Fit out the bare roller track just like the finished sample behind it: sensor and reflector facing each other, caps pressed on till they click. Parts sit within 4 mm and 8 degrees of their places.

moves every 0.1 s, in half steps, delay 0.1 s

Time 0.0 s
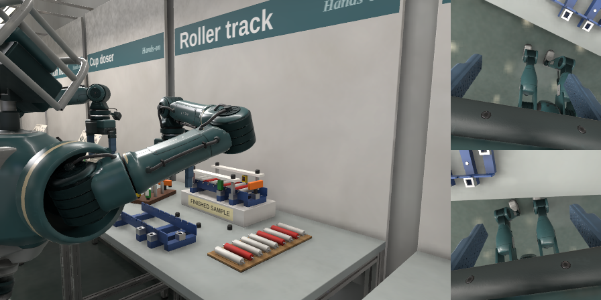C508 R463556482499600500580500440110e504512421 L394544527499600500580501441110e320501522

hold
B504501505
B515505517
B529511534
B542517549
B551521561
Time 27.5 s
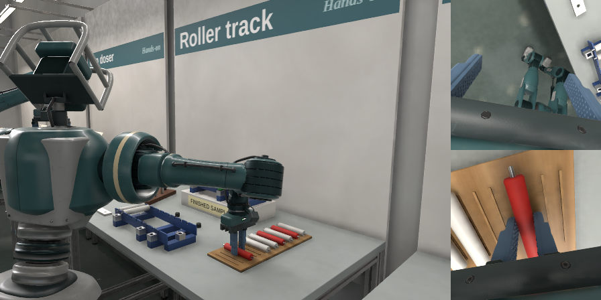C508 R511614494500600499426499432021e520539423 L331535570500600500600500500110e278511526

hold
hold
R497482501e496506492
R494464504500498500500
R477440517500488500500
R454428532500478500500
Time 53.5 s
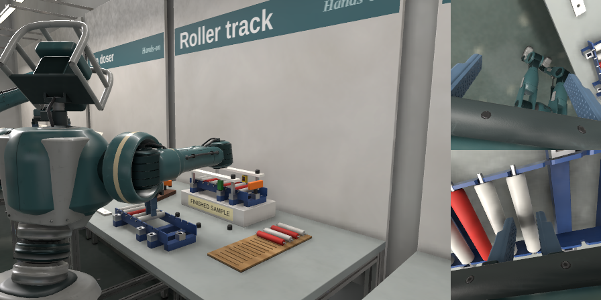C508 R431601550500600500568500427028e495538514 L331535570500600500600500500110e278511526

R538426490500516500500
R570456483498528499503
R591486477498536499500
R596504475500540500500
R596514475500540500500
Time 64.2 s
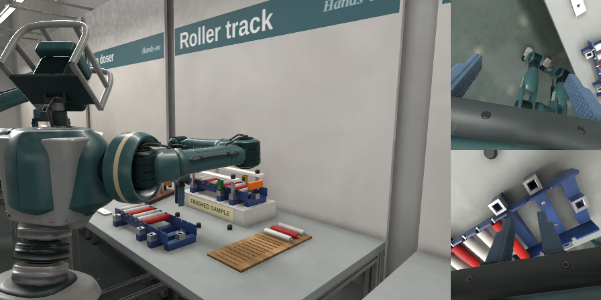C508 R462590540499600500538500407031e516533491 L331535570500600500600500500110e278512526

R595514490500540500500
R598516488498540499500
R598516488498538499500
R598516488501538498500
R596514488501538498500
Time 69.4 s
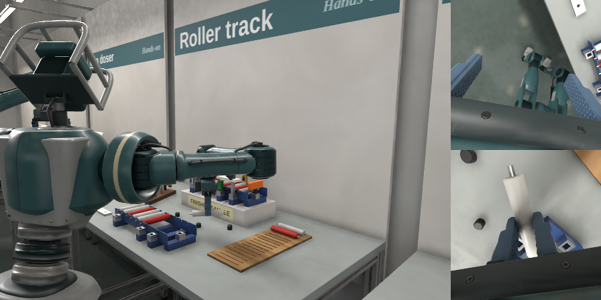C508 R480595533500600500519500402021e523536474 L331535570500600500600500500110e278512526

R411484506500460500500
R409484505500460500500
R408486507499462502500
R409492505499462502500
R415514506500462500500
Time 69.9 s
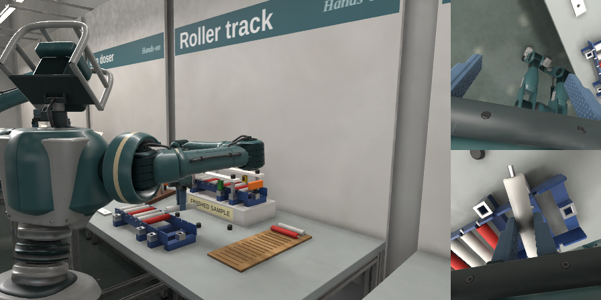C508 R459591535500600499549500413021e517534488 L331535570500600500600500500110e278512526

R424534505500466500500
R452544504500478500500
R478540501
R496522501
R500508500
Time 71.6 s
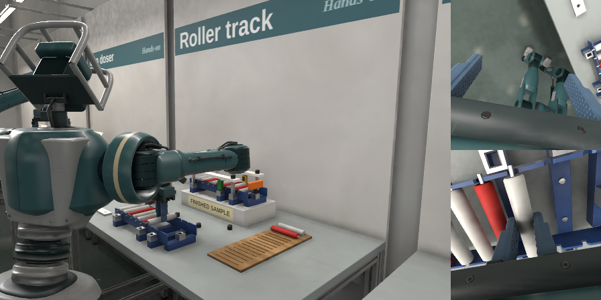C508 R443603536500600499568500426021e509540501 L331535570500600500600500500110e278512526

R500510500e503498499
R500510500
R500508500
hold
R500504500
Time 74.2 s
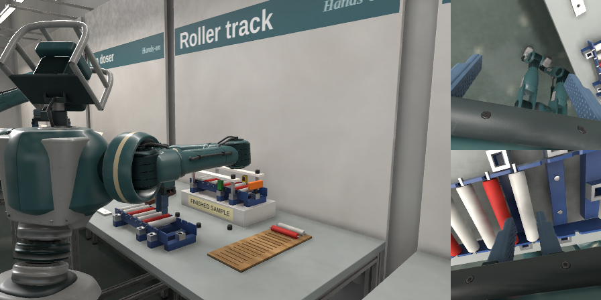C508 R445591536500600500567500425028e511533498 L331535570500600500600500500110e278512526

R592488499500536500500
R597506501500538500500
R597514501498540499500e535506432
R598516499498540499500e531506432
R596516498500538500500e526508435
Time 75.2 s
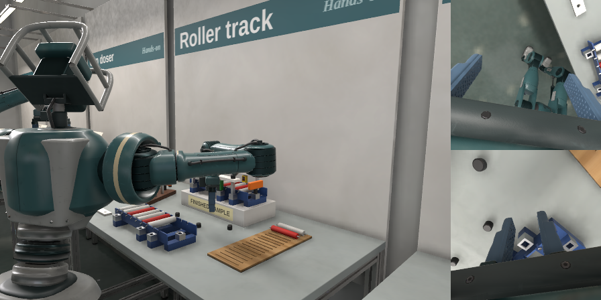C508 R491593536499600500507500400031e524535468 L331535570500600500600500500110e278512526

R597514501500538500500
R596514498501538498500
R596516498501540498500
R597516501501540498500
R597514501500540500500
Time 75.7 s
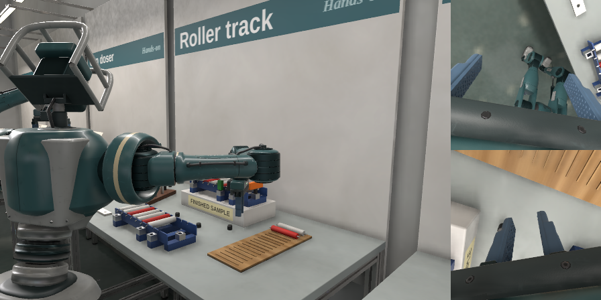C508 R516597535499600500472499404031e525538461 L331535570500600500600500500110e278512526

R596514500500538500500e501500504
R596514500500538500500e500500513
R596516500501538498500e500500517
R594518500499538497500
R587518501501534498500
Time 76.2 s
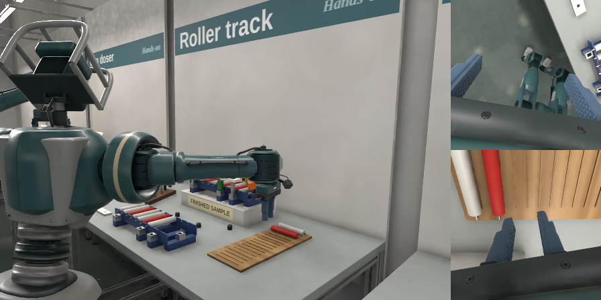C508 R542601535499600500440499420031e525538463 L331535570500600500600500500110e278512526

R559524502501524498500
R529528502501512498500
R508518503
hold
R499500502
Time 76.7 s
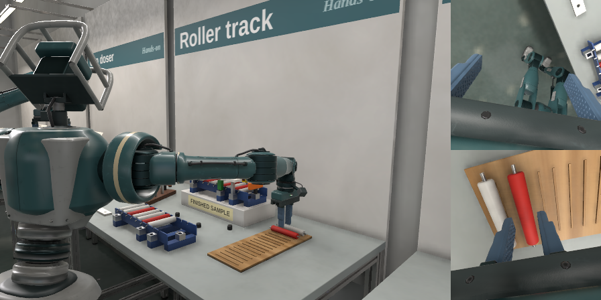C508 R555607535500600500426499432031e524540468 L331535570500600500600500500110e278512526

hold
R500502500
R500516500
R500530500
R498536499
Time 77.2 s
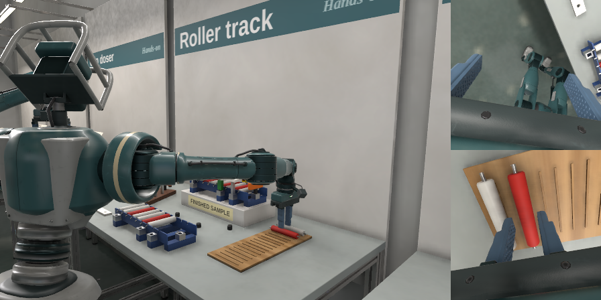C508 R555609535500600500427500432031e524541468 L331535570500600500600500500110e278512526

R498534499
R500522500
hold
hold
R501500498500500500469
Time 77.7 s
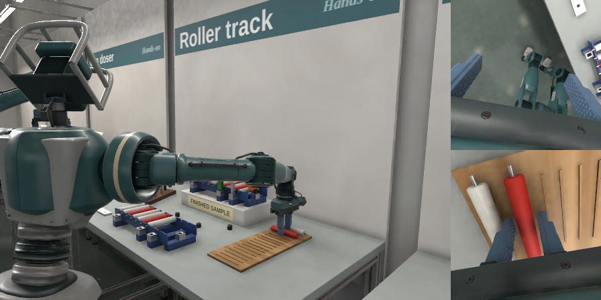C508 R555615535500600500427500432031e524543469 L331535570500600500600500500110e278512526

hold
R500500500
hold
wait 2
R496484501500498500500
R485468499500494500500
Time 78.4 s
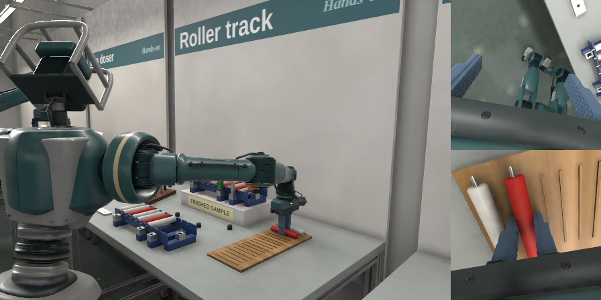C508 R555615535500600500427500432021e524543469 L331535570500600500600500500110e278512526

R461456497500484500500
R434456495500472500500
R418466496500464500500
R411478494499462502500
R409486493499460502500
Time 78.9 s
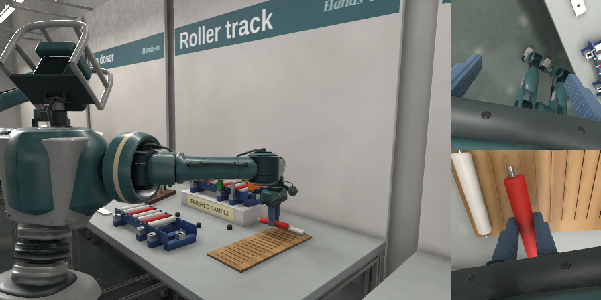C508 R543605534500600500440500420021e525540462 L331535570500600500600500500110e278512526

R409488493499460502500
R408488495499462502500e502492494
R408488495499462502500e502492501
R408488495500460500500e500494506
R408488495500460500500e499498510
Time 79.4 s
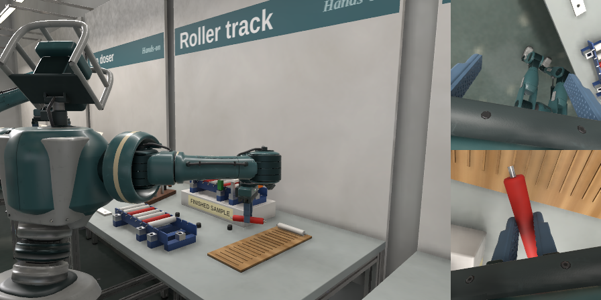C508 R519602533500600500471500404021e526538459 L331535570500600500600500500110e278511526

R408486495499462502500e496496516
R408486495499462502500e496492522
R408486495500460500500e496494528
R410488495500460500500
R409488493499462502500
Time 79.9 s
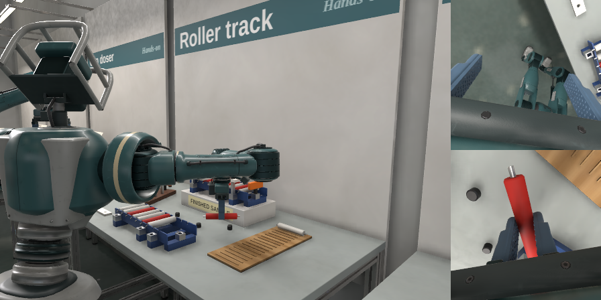C508 R495598532500600500507500400021e525537463 L331535570500600500600500500110e278512526

R411488494499462502500
R408486495500462500500
R408488495500462500500
R408488495500460500500
R411490494499460502500e473486565
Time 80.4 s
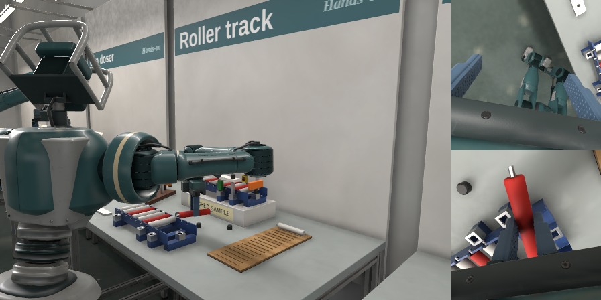C508 R471595531500600500541500409021e522536476 L331535570500600500600500500110e278512526

R413500494499462502500e470490566
R419514494500466500500
R444526497500478500500
R473532499500488500500
R494522500
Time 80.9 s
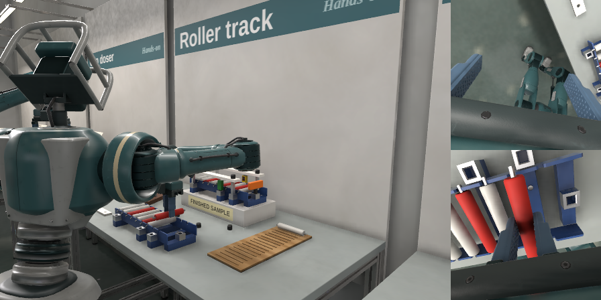C508 R450598529500600499567499426021e515537493 L331535570500600500600500500110e278512526

hold
hold
hold
R500500500
R500504500
R500510500499500502500
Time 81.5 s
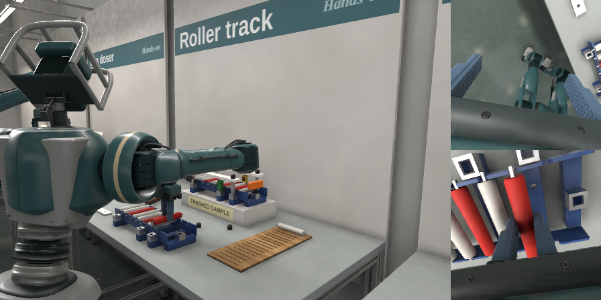C508 R450600529500600499568500427021e515537493 L331535570500600500600500500110e278512526

R500510500
R500510500
R500510500
R500512500
R500510500
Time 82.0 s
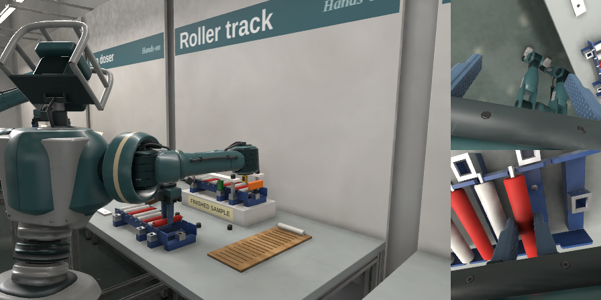C508 R450603529499600499568500427021e515539492 L331535570500600500600500500110e278512526

R500510500
R500510500
R500510500
R500508500
R500506500
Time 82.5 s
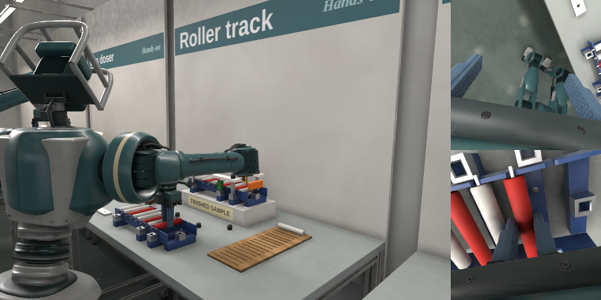C508 R450605529499600499568500427021e515540493 L331535570500600500600500500110e278512526

hold
hold
R500502500500500500510
R500502500500500500507
hold
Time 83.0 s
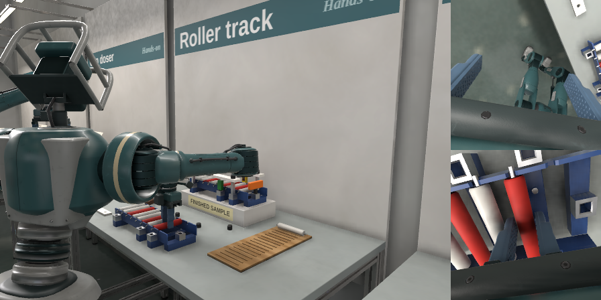C508 R450606529499600499568500427028e515541493 L331535570500600500600500500110e278512526

hold
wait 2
R500484500
R502464501500502500500
R508434501500504500500
R521418501500508500500
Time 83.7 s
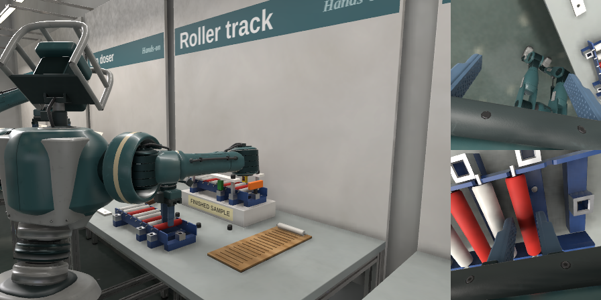C508 R450601529499600499567500426028e515538492 L331535570500600500600500500110e278512526

R549430505500520500500
R576456508498530499503
R593484512498536499500e530490434
R595502513500538500500
R596512511500540500500
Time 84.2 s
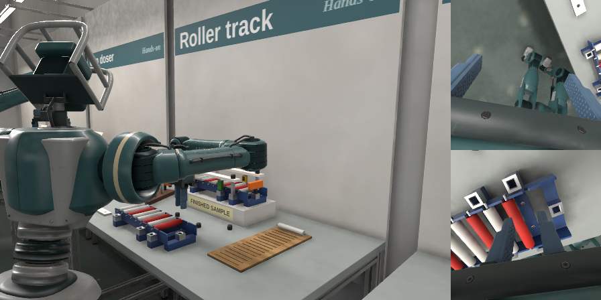C508 R464589531499600499552500415031e520533481 L331535570500600500600500500110e278512526

R596514511500538500500
R596516511501538498500
R593516512499538497500
R593514512499538497500
R596514511500538500500
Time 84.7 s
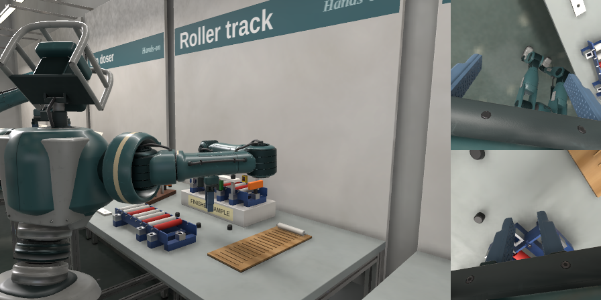C508 R492593534499600499516499401031e525536466 L331535570500600500600500500110e278512526

R596514511500538500500
R596514511501538498500
R593514512501538498500e500500494
R593516512501538498500e501500498
R596514511501538498500e499500504
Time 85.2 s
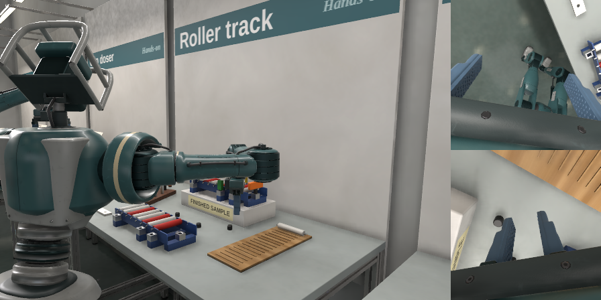C508 R516596537499600499481499402031e525537463 L331535570500600500600500500110e278511526

R596514511500538500500e499502510
R595514513500538500500
R593514512501538498500
R595514513501538498500
R595514513501538498500
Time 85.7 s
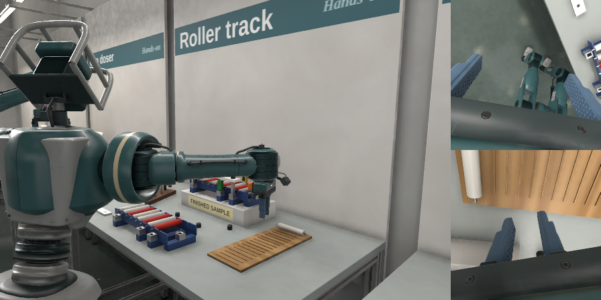C508 R541600539499600499449499414031e524538468 L331535570500600500600500500110e278512526

R591518512501536498500
R583520511501534498500
R558524510501524498500
R530526506501512498500
R509518503
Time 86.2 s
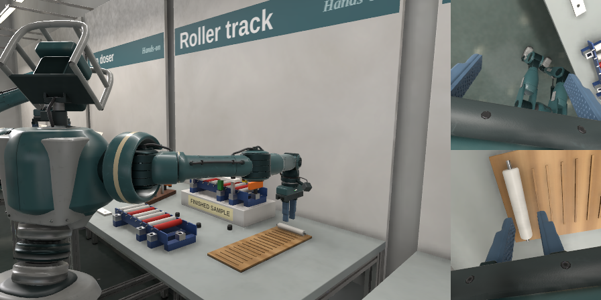C508 R561606542499600499427499432031e521542480 L331535570500600500600500500110e278512526

hold
R500500500500500500500
hold
hold
R499514502
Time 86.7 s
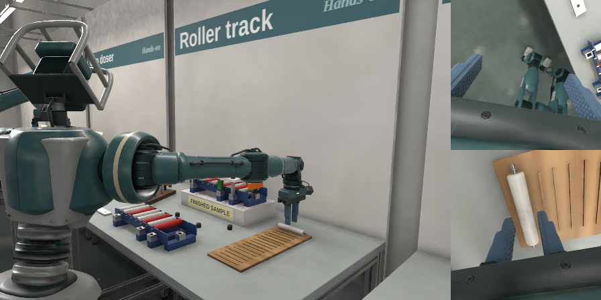C508 R562607542499600499427499432031e520542480 L331535570500600500600500500110e278512526

R501528503
R501538503
R499534502
R497522501
hold
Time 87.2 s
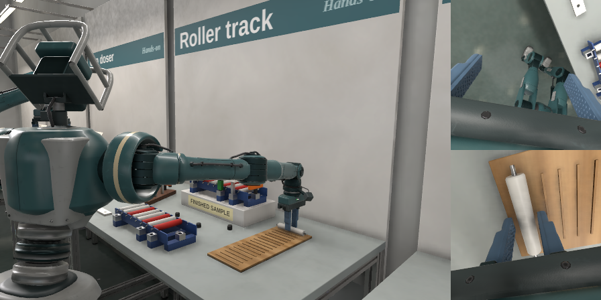C508 R562614542499600499427499432031e519546482 L331535570500600500600500500110e278512526

hold
R500498500500500500469
hold
hold
hold
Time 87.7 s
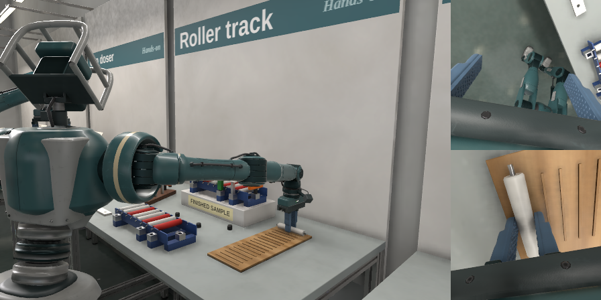C508 R562615542499600499427499432022e519545482 L331535570500600500600500500110e278512526

hold
hold
R496486499500498500500
R488470498500494500500
R462458493500484500500
R433456486500472500500
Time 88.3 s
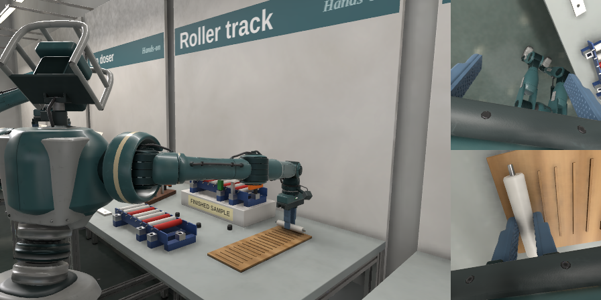C508 R560611542500600500429499430021e520544480 L331535570500600500600500500110e278512526

R415466482500464500500
R409478480500462500500
R407486481499460502500
R407486481499460502500e508488465
R407488481499460502500e506488472
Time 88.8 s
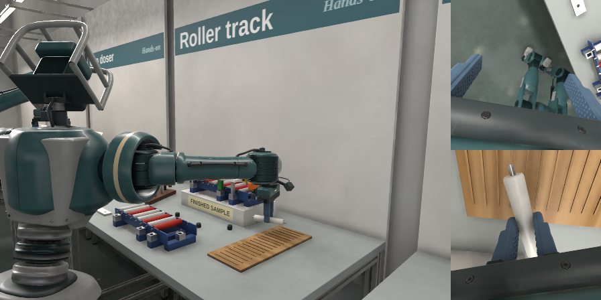C508 R536603537500600500458500409021e525539463 L331535570500600500600500500110e278512526

R407488481499460502500
R406488483499460502500
R408488484499460502500
R409488482499462502500
R409486482499462502500
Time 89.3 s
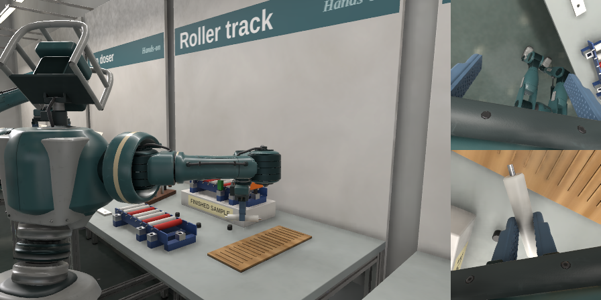C508 R514600533500600500489500401021e526538460 L331535570500600500600500500110e278512526

R407486481500460500500
R406488483500460500500
R409488482497460501500
R409488482497462501500e494490530
R409486482499462502500
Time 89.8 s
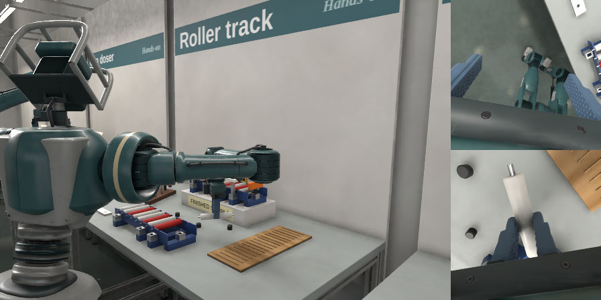C508 R490597529500600499525499403021e525538462 L331535570500600500600500500110e278512526

R407486481500460500500
R407488481500460500500
R408492484500462500500
R412502483499464502500
R421514484499466502500
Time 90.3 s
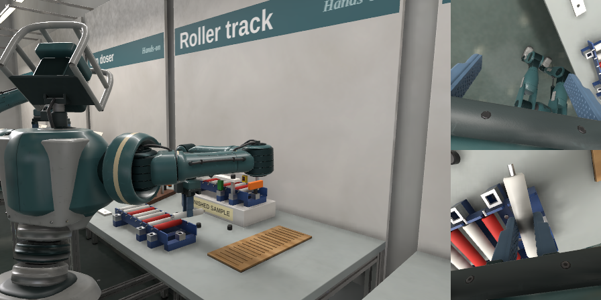C508 R464594524500600499559499419021e522536477 L331535570500600500600500500110e278512526

R445526489499476502500
R472532494499488502500
R492522499
R498508499
hold
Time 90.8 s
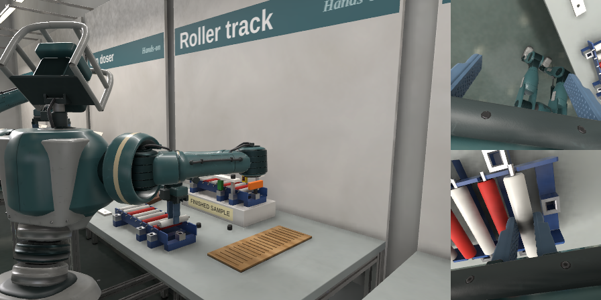C508 R456600522499600499568500426021e520538483 L331535570500600500600500500110e278512526

hold
R502502501
R502506501501498498500
R500510500
R498510499
R500510500
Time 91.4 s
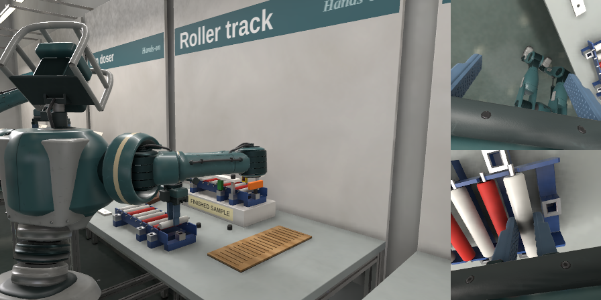C508 R456601522500600499568500427021e519539483 L331535570500600500600500500110e278512526

R500510500
R500510500
R500510500
R500510500e499496502
R501510498
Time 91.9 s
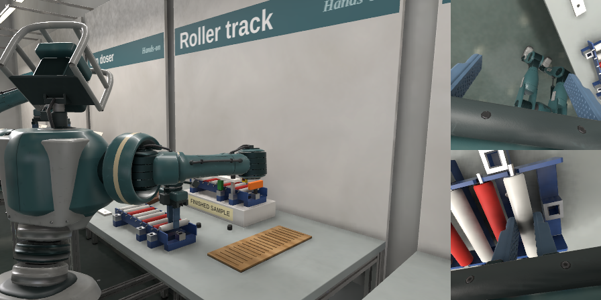C508 R456604522500600499568500427021e519540483 L331535570500600500600500500110e278512526

R500510500
R500510500
R500508500
hold
hold
R500500500
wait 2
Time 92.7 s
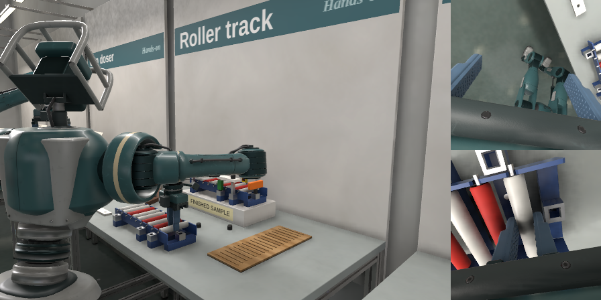C508 R456606522500600499568500427021e519540484 L331535570500600500600500500110e278512526

hold
R500500500500500500510
R500500500500500500507
hold
hold
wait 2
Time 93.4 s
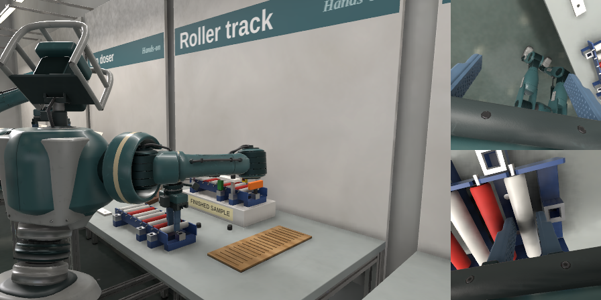C508 R456606522500600499568500427028e519540484 L331535570500600500600500500110e278512526

R500484500
R502462501
R504430499502502501500
R510406497
R516392497500504500500
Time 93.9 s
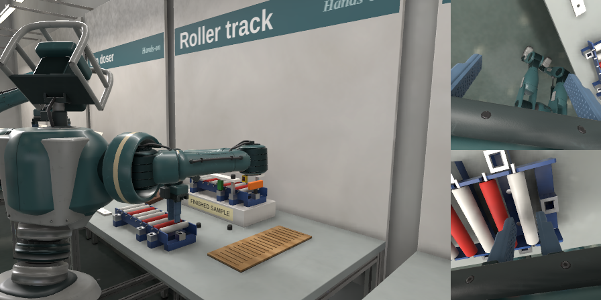C508 R457595522500600500568500426028e520537482 L331535570500600500600500500110e278512526

R524388498498504499540
R533390497498506499540e507454469
R543394494500508500540e505458463
R554398492500510500540e509472457
R563404491498512499540e510478455
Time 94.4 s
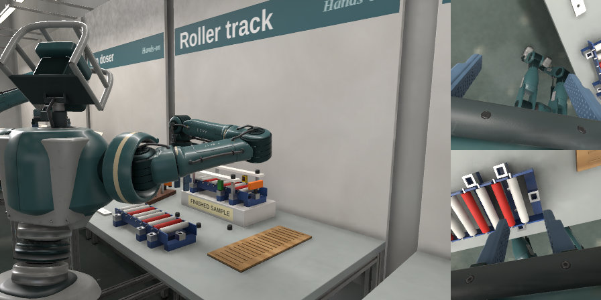C508 R467564521500600500563501422055e522525472 L331535570500600500600500500110e278512526

R573414492498514499540
R580420490498516499540
R585426488500516500537
R587430489500516500500e503482456
R587436489498516499500e497462450
